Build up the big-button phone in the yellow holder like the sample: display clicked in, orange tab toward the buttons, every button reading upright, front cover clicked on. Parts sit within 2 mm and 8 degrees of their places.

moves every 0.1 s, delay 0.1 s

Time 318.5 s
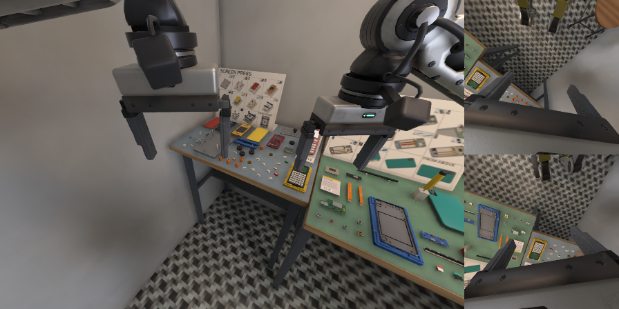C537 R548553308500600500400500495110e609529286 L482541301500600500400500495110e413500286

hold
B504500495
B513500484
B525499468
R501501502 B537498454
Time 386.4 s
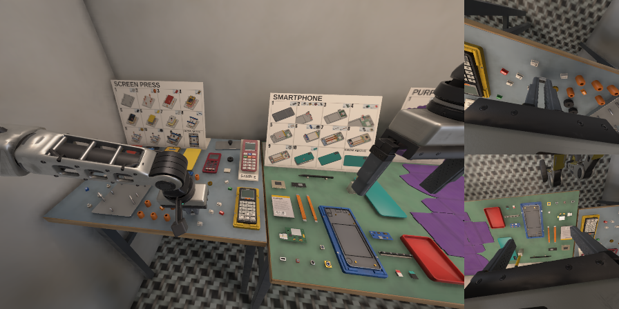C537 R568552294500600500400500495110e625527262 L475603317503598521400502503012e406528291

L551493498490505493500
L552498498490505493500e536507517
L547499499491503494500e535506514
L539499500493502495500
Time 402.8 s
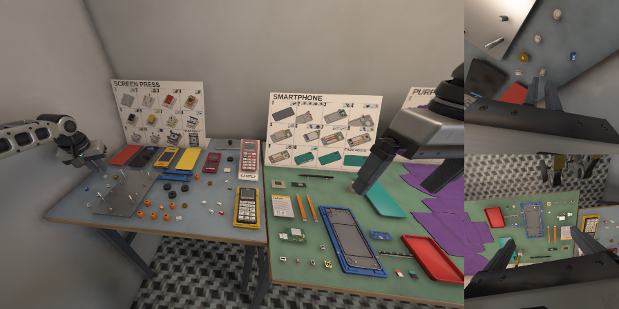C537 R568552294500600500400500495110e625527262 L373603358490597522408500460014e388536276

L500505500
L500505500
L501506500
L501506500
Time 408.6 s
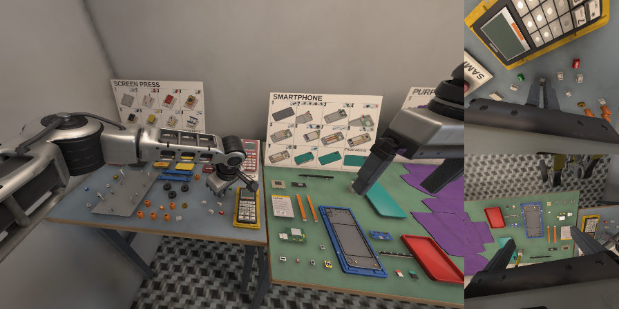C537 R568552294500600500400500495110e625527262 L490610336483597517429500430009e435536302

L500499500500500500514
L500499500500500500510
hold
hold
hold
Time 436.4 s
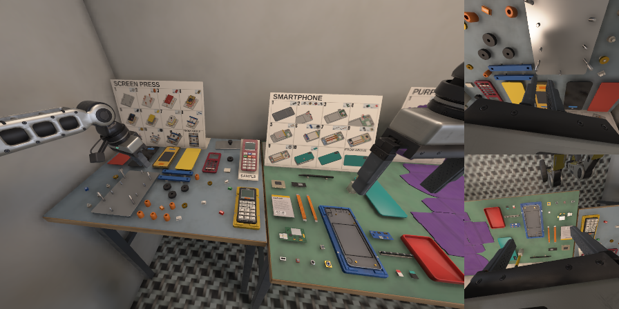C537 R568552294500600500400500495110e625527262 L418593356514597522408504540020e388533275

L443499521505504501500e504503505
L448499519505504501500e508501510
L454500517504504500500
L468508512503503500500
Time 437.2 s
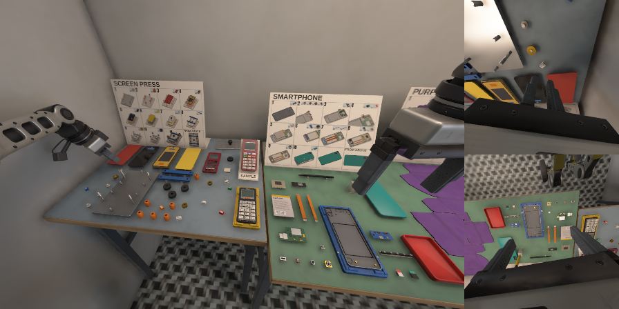C537 R568552294500600500400500495110e625527262 L384599368517594530413501549020e394540282

L499504500
L500501501
L500501501
hold
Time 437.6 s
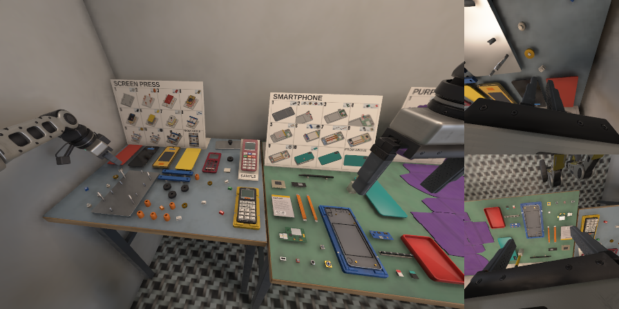C537 R568552294500600500400500495110e625527262 L384602368517594530413500549020e395541283

hold
hold
L499491500
L499481500500498500500
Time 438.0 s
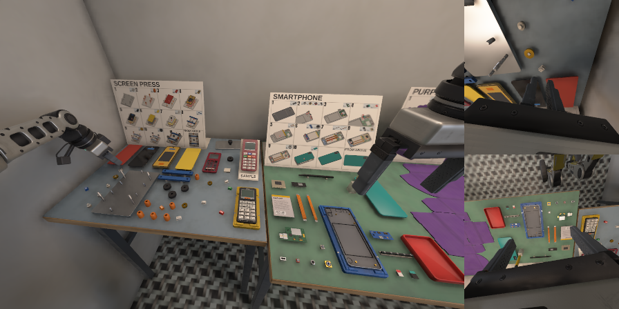C537 R568552294500600500400500495110e625527262 L384602368517594530413500549020e395541283

L499478500500489500500
L499483499500478500500
L499490500500467500500
Re500500500 L500496500500459500500e492488492
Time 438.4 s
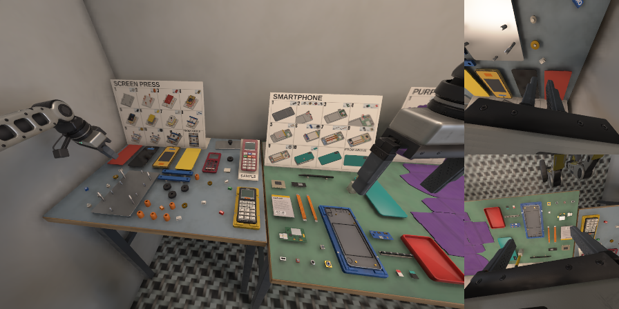C537 R568552294500600500400500495110e625527262 L383593368506594533402500520020e390536278

L500499500500456500500e498489498
L499501499500457500500
L499505498500463499500
L499510498500471499500
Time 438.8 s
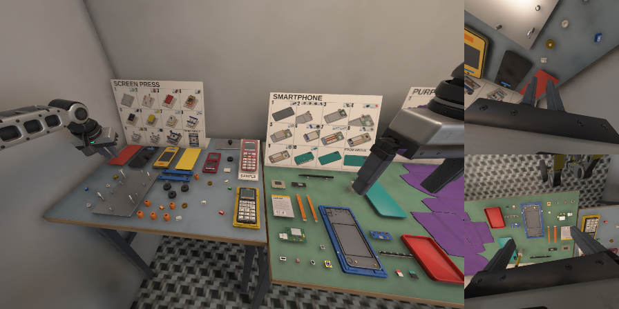C537 R568552294500600500400500495110e625527262 L383594367486594531409500459020e390533278

L500518499500483500500
L499524501
L499520501e503507502
L500512500e502501502
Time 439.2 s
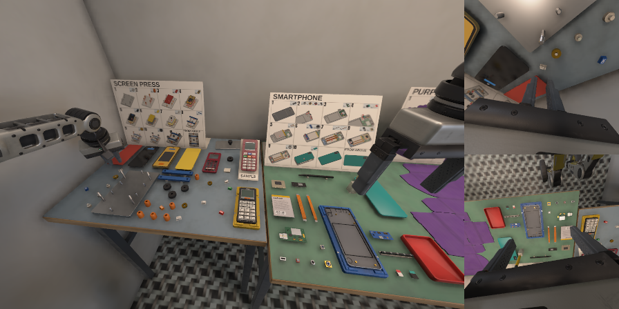C537 R568552294500600500400500495110e625527262 L383601367481594528416500446020e392536280

L501505499
hold
hold
hold
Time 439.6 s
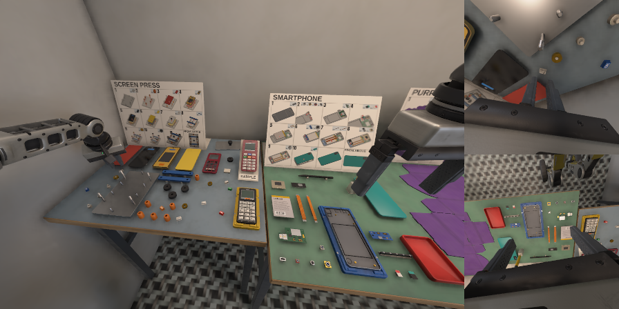C537 R568553294500600500400500495110e625527262 L383604367481594529416500446020e393537281

hold
L500501499
L500503499
L500504499
L500505499
L500506499
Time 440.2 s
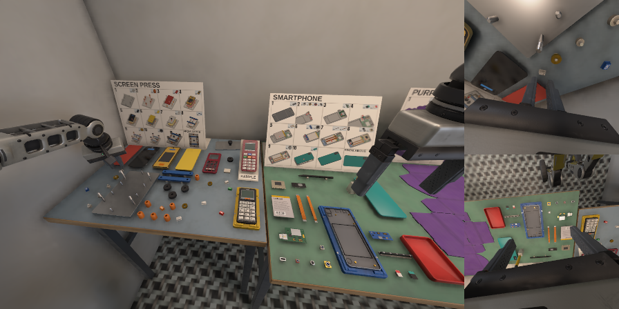C537 R568553294500600500400500495110e625527262 L383605367481594529416500446020e393537281

L500506500
L500505500
L500505500
L499506500
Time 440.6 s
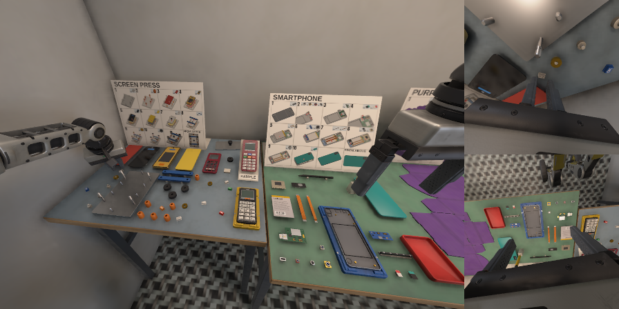C537 R568553294500600500400500495110e625527262 L383608366481594529416500446020e393538281

L500506501
L500506501
hold
L501502500
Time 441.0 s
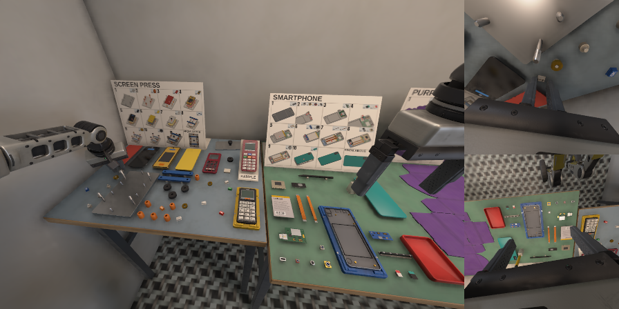C537 R568553294500600500400500495110e625527262 L383610367481594529416500446020e393539281

hold
hold
L500500500500500500492
hold
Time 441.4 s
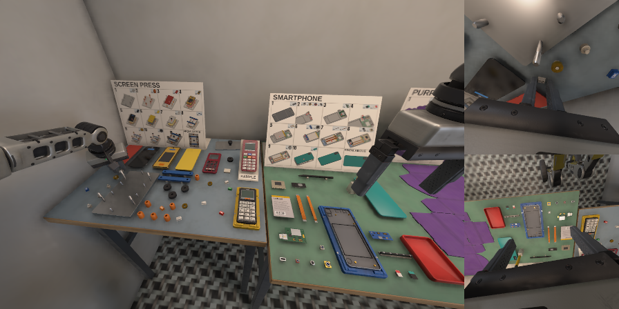C537 R568553294500600500400500495110e625527262 L383611367481594529416500446020e393540281

hold
L500499500500500500494
hold
L500500500500500500494
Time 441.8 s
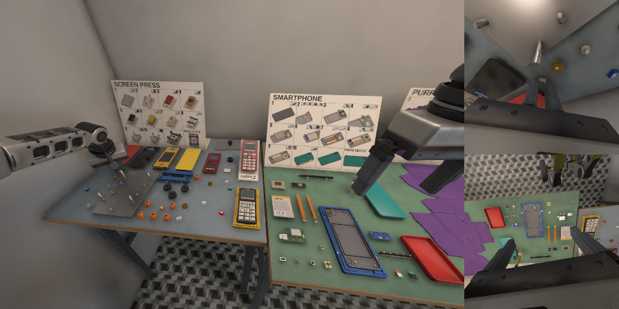C537 R568553294500600500400500495110e625527262 L383611367481594529416500446014e393540281

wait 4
L501499500
L501492500
L500483500
L502470500
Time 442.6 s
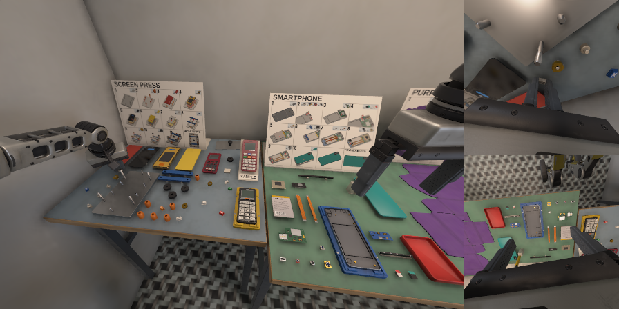C537 R568553294500600500400500495110e625527262 L383609367481594529416500446014e393539281

L506457500
L521462494499503499500
L542481486498507497500e493484491
L555496482498509496500
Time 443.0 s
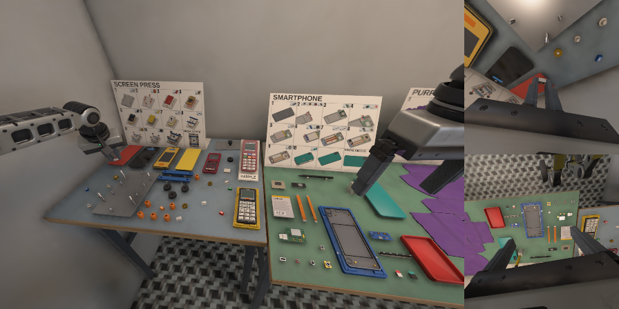C537 R568553294500600500400500495110e625527262 L390593365483594529414501449014e390531278

L558501481498509496500
L557501481498509496500
L556499481497509496500
L557499480497509497500e506496506
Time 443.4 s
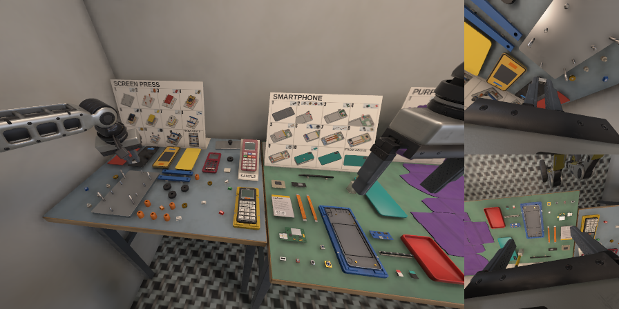C537 R567552294500600500400500495110e625527262 L415592357492596528408504461014e390529277

L559500478497509497500e509495509
L560500477498509496500e510497510
L559498476498509496500e513496512
L559499477497509497500
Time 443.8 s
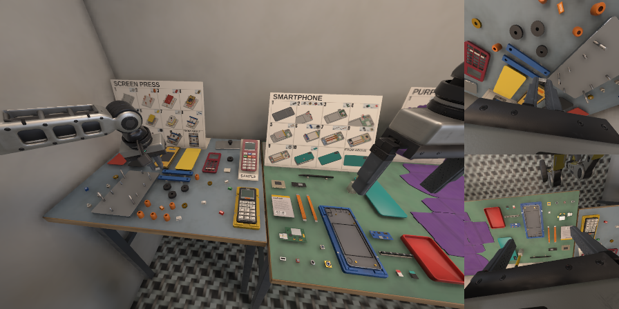C537 R567552294500600500400500495110e625527262 L438592349499597526404507472014e392528280

L559500479497509497500
L558501479497509497500
L556502478497509497500
L556502478497509497500e528499518
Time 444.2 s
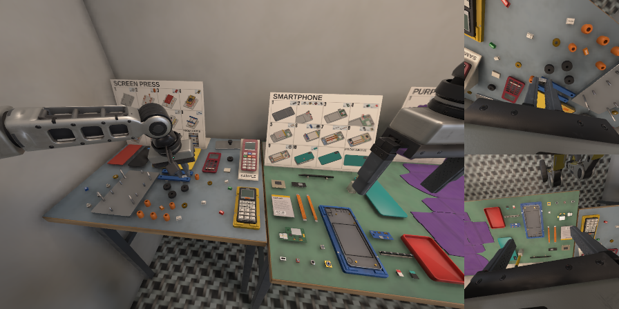C537 R568552294500600500400500495110e625527262 L467591339508598521401511487014e404527290

L556502478497509497500e532498518
L556501478497509497500e534500517
L556501479496509497500e537502516
L553503480496508497500
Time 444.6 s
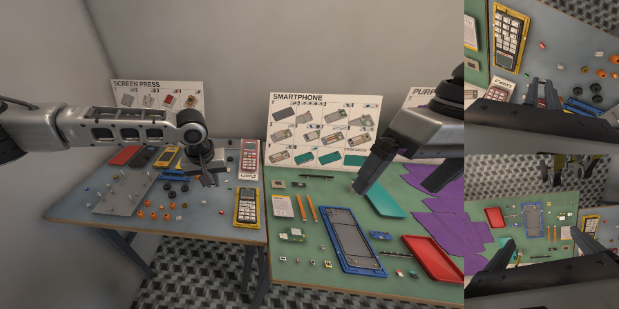C537 R568552294500600500400500495110e625527262 L491592329514598515401514500014e419527298

L549506481497508498500
L536513485498506498500
L521520491
L508520496
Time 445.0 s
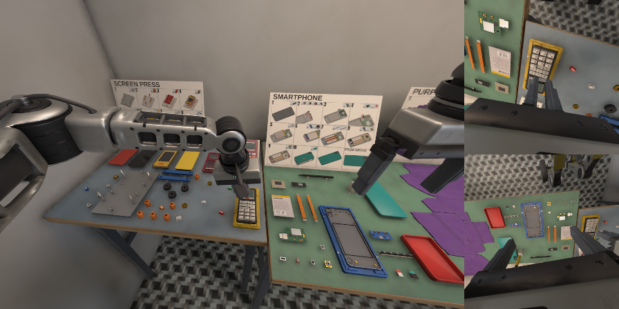C537 R567552294500600500400500495110e625527262 L510597322518598509402517509014e431532301

L502515499
L500508500
L500503500
L500501500
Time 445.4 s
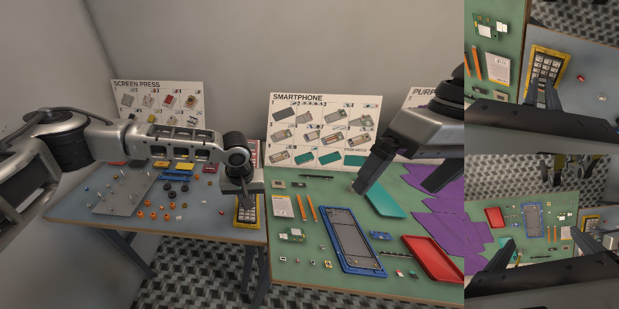C537 R568552294500600500400500495110e625527262 L511602322518598509402517509014e432534302

hold
hold
L500500500
L500504499
L501507498
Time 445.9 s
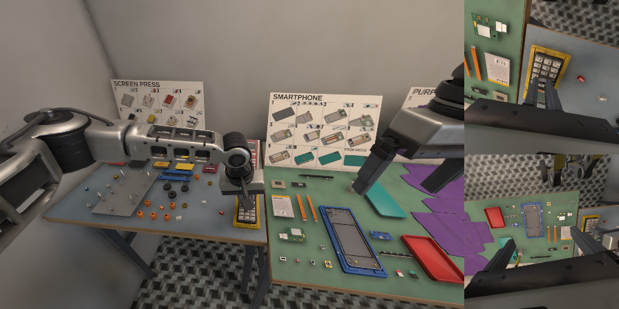C537 R568552294500600500400500495110e625527262 L511602322518598509402517509014e432534302

L501507499
L500505500
L500504500
L500503500
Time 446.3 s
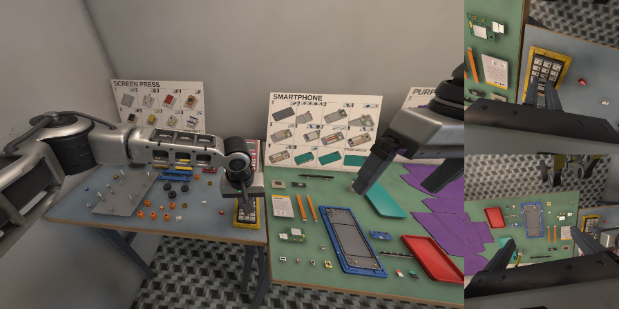C537 R568552294500600500400500495110e625527262 L512605321518598509402518509014e433536302

hold
L499503501
L498503501
L498502502
hold
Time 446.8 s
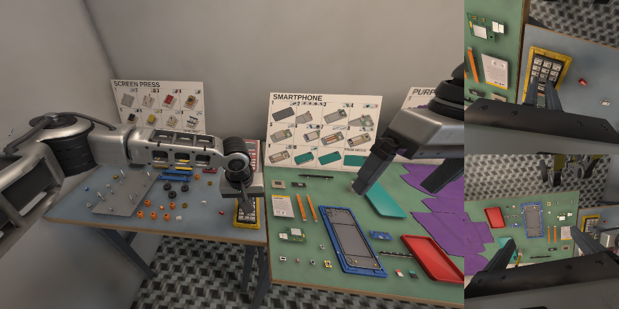C537 R568552294500600500400500495110e625527262 L511605322519598509402518509014e432536302

hold
hold
hold
hold
L499500501
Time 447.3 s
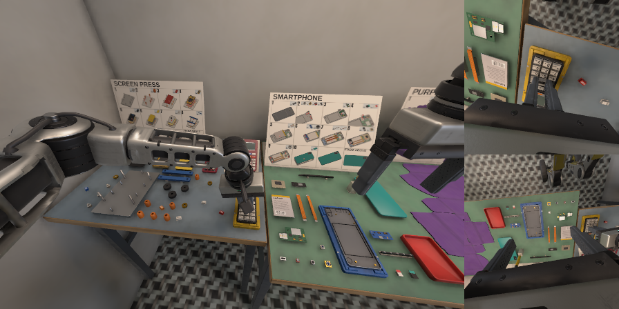C537 R568552294500600500400500495110e625527262 L511605322519598509402518509014e432536302

L499499501
L501499500
L502499498
hold
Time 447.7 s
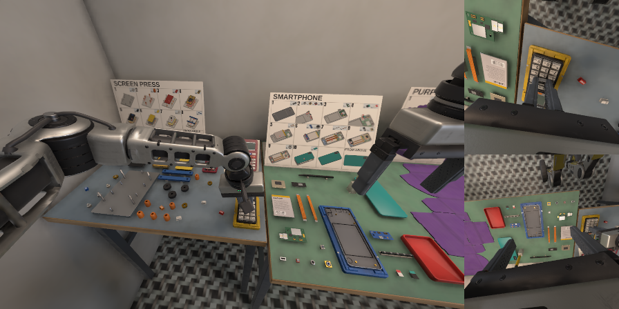C537 R568552294500600500400500495110e625527262 L511605322518598509402517509014e432536302

hold
L500502500
L500503500
L500503500
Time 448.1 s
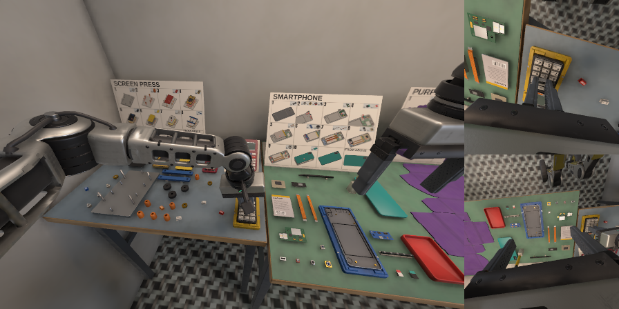C537 R568552294500600500400500495110e625527262 L512605321518598509402517509014e433536302

hold
L499503501
L499502502
L498503503e501496501
Le502497500
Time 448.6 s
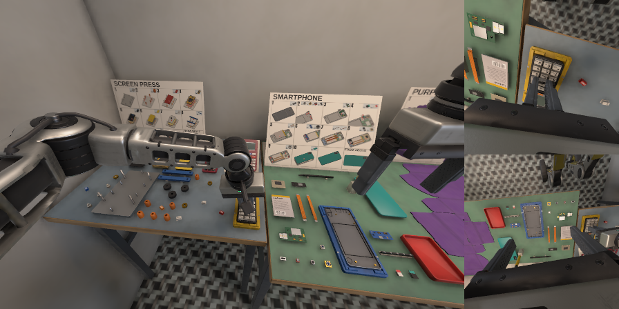C537 R567552294500600500400500495110e625527262 L512605321519598509402518509014e432536302

hold
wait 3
L498503502
hold
hold
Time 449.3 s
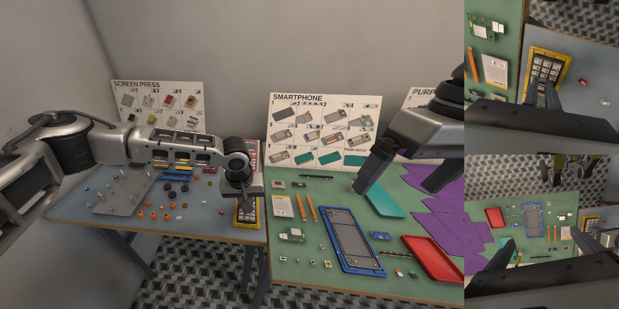C537 R568552294500600500400500495110e625527262 L511605322519598508402518509014e432535302

L498501502
L498498502
L500498500
L502499498
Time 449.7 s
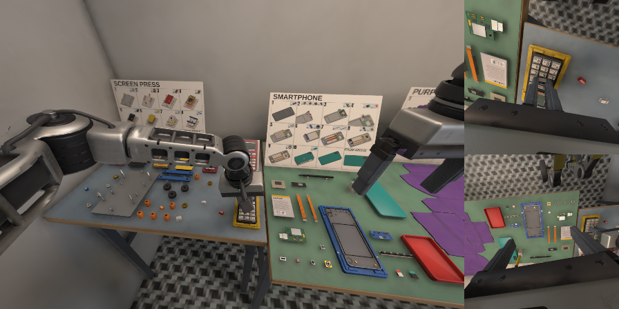C537 R568552294500600500400500495110e625527262 L511605322518598509402518509014e432535301

hold
hold
L500502500
L500504500
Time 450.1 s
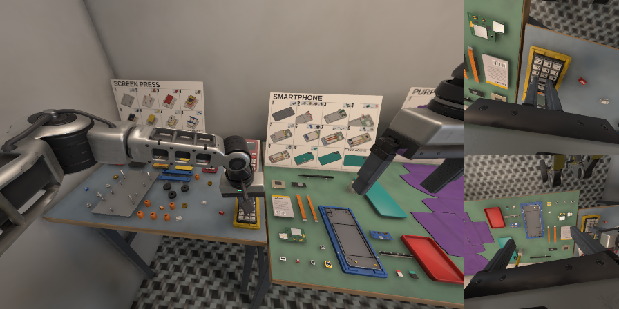C537 R568552294500600500400500495110e625527262 L511605321518598509402517509014e433535302

hold
L500503500
L499503500
L499503501
L498503502
hold
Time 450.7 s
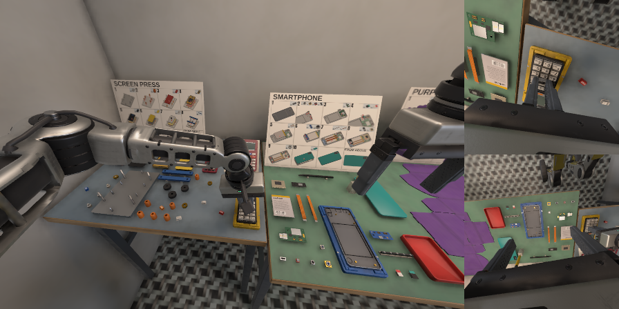C537 R567552294500600500400500495110e625527262 L512605322519598509402518509014e433535302

hold
L499503502
hold
hold
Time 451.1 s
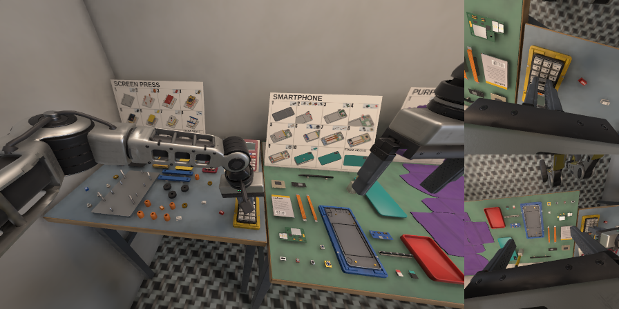C537 R568552294500600500400500495110e625527262 L511605322519598508402518509014e433535302

hold
L498502502
hold
L498502501
L498502501
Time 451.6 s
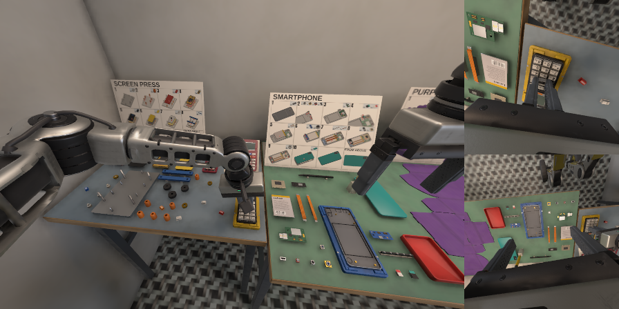C537 R568552294500600500400500495110e625527262 L511605322519598509402518509014e432535302

hold
hold
hold
hold
L498501501
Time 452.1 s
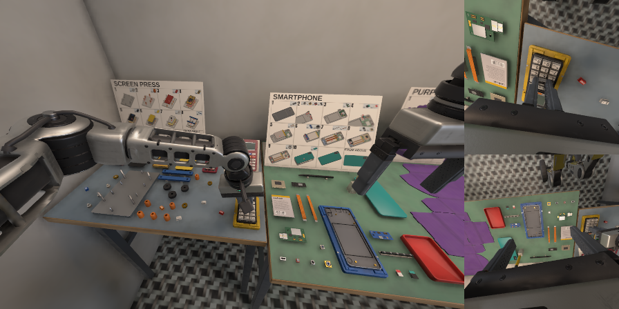C537 R568552294500600500400500495110e625527262 L511605322519598509402518509014e432535302

L497494501501500501500
L492487502502500502500
L478489506508500505500
L463495511513500508500
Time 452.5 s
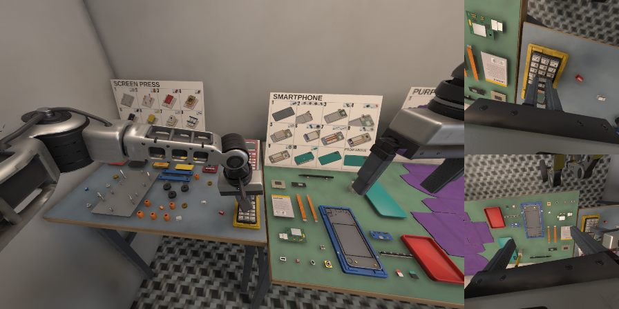C537 R568552294500600500400500495110e625527262 L508602322516598512402515509014e429532301

L457500512515499509500e476484493
L460503512515498508500
L474510508510499505500
L488517504
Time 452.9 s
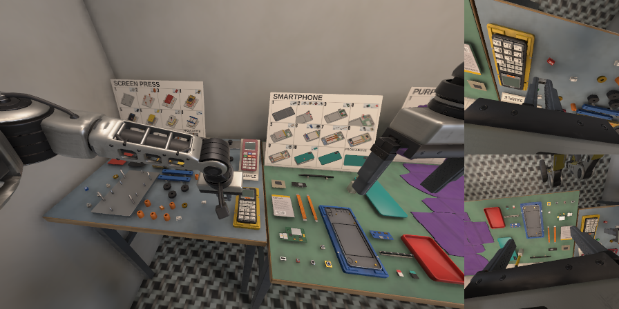C537 R568552294500600500400500495110e625527262 L491602327504594533400501509014e421528298

L496517502
L499511502
L500508501
L500506500
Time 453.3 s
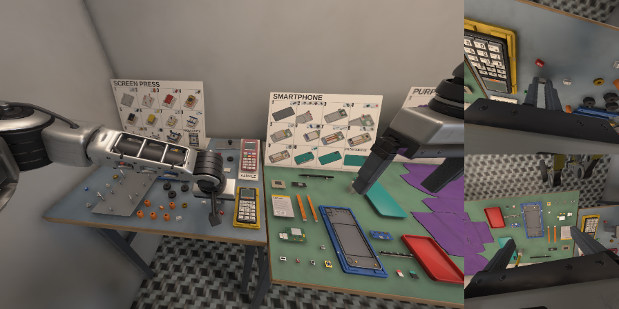C537 R568552294500600500400500495110e625527262 L489608328503594534400500510014e421531298

L500504500
L500503500
L500502500
L500501500
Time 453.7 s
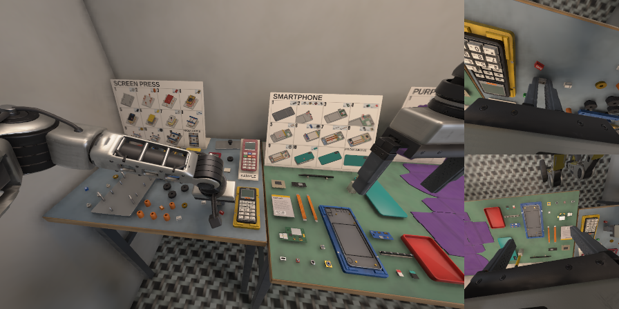C537 R568552294500600500400500495110e625527262 L489610328504594534400500510014e421532299

L500501500
hold
L500501500
hold
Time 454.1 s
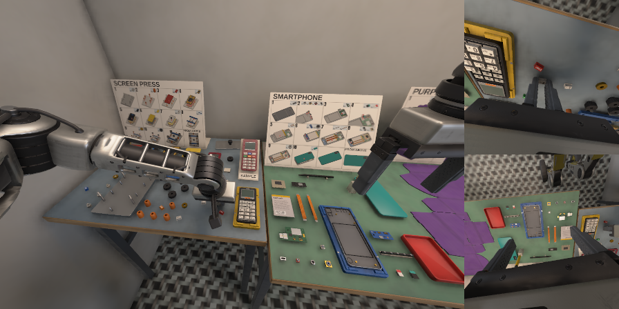C537 R568552294500600500400500495110e625527262 L489610328504594534400500510014e421532299

hold
L500500500500500500514
L500500500500500500505
hold
hold
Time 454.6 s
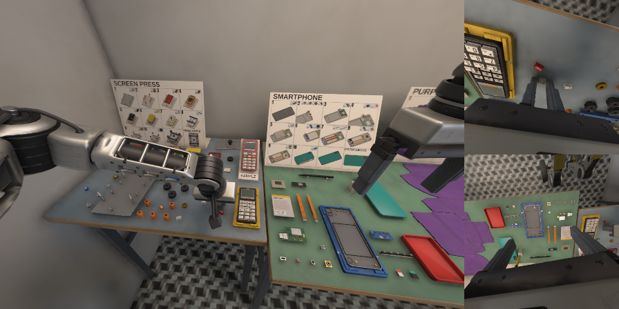C537 R568552294500600500400500495110e625527262 L489610328504594534400500510019e421532299

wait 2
L500499500
L500496500
L500493500
L500493500496500501500
